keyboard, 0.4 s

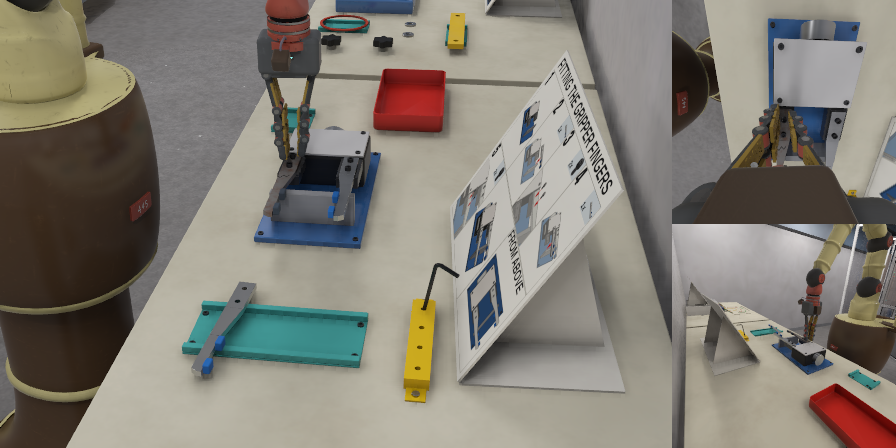R -75 600 1287, 0 100 0, 100 0 -6, 14. Base. Camera 691, -1 50 86, 100 1 0

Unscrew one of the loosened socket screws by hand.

> d4 s2 e40
